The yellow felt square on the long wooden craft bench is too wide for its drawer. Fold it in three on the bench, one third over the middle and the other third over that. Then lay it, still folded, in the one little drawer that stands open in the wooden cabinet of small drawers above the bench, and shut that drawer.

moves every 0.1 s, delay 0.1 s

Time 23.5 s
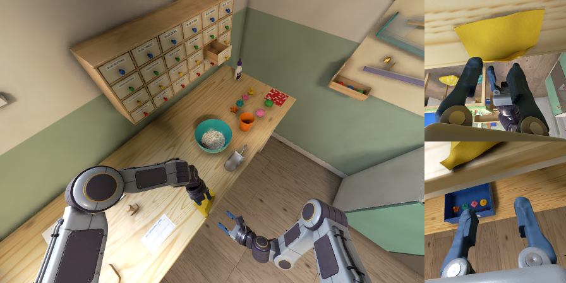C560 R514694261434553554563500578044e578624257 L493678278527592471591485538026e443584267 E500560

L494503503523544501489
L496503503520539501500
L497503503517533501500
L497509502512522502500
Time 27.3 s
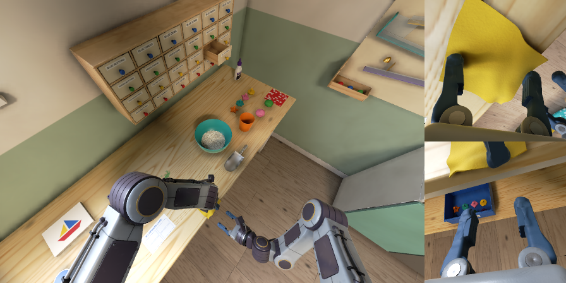C560 R514694261434553554563500578044e578624257 L498689276500600500592500461070e466584264 E500560

L501483498497498496500
L501480499496495496500
L500485499493487496500
L500491499489479497500
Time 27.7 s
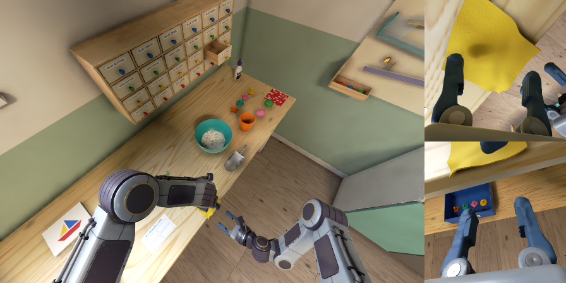C560 R514694261434553554563500578044e578624257 L498683276504600497593495464070e463580265 E500560

L500496498484469497500
L500497498480461497495
L501496498478455496500
L500496498477453496492
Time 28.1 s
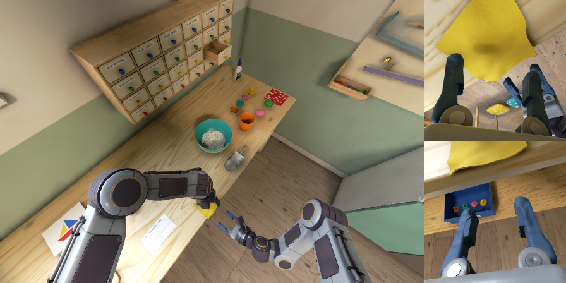C560 R514694261434553554563500578044e578624257 L498681275512598481599488502070e456582266 E500560

L500497498477453496500
L500497499477455497500
L500497500480461497500
L500498500484468497500
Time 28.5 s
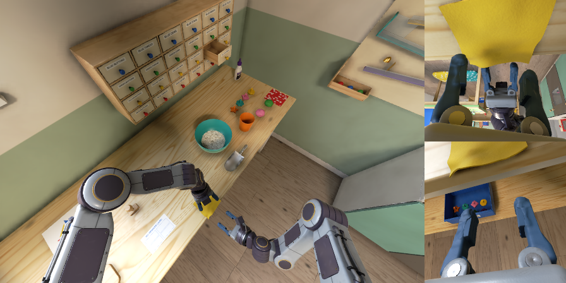C560 R514694261434553554563500578044e578624257 L498680274531590468582492556062e444589268 E500560

L500499500489477498500
L500499500493485499497
L501499500496492499500
hold
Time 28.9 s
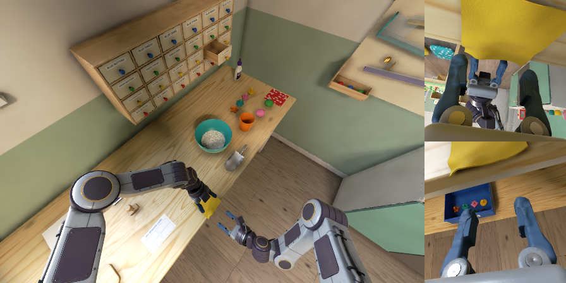C560 R514694261434553554563500578044e578624257 L498679275541584466564500577062e436594267 E500560

hold
hold
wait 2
L500506499500499500500
L501512498500498500500
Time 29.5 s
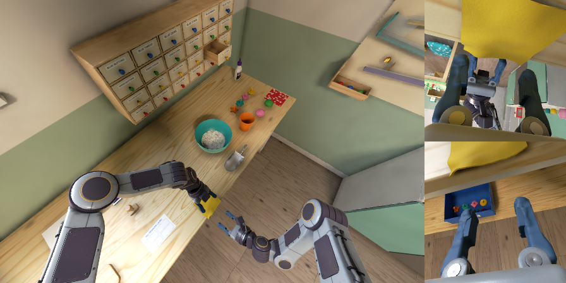C560 R514694261434553554563500578044e578624257 L499679275542584466563500578059e435595267 E500560

L501518497500497500500
L501519497500497500500
R496500503 L501517498
R490499507 L501513498
